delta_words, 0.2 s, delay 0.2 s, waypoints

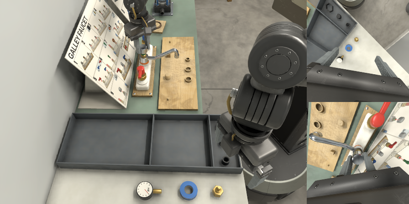R -85 636 778, 0 100 0, -82 0 -58, 33. L 147 522 242, 0 100 0, 43 0 -90, 110. Camera 761, -5 78 62, 100 7 0

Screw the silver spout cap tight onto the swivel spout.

R down 1 close 6 L right 0 tipaway 0
